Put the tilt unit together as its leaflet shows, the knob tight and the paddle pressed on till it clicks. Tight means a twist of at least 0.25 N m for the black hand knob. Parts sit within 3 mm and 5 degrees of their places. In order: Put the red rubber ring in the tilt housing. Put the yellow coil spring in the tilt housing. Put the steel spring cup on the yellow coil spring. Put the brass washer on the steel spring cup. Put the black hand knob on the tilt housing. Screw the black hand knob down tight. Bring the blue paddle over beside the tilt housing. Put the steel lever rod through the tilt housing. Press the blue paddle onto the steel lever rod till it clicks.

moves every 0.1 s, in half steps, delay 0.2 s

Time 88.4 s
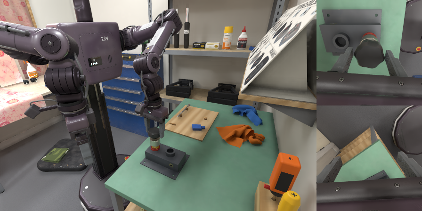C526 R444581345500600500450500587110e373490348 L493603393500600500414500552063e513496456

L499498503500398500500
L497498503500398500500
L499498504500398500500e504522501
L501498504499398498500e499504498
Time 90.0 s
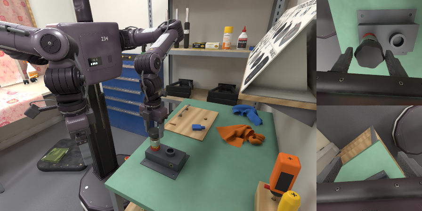C526 R444581345500600500450500587110e373490348 L493602393500600500585500447063e517506457

L499498503500410500500e499504498
L499498503500428500500e497494497
L499500504500458500500
hold
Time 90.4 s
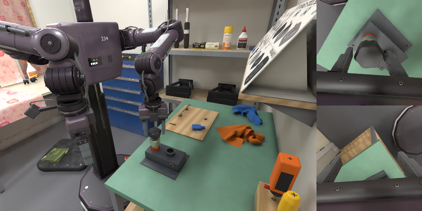C526 R444581345500600500450500587110e373490348 L493602393500600500599500515063e517506457

hold
L499498503498500501460
L499498503498500501460
L499498503500500500460
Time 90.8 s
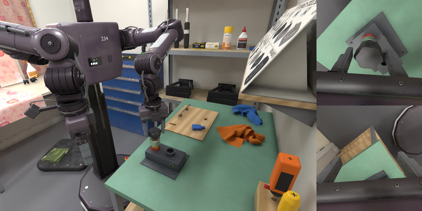C526 R444581345500600500450500587110e373490348 L493602393500600500596500527063e517505457

hold
L501500502500500500460
L499500503500500500490
L499500503500506500490e494492494
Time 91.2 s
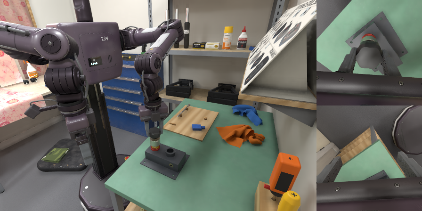C526 R444581345500600500450500587110e373490348 L493602393500600500596500527046e517505458

L499500503500532500490
L499500503500560500500
L499500503500582500500
L499500503500596500500e486474490
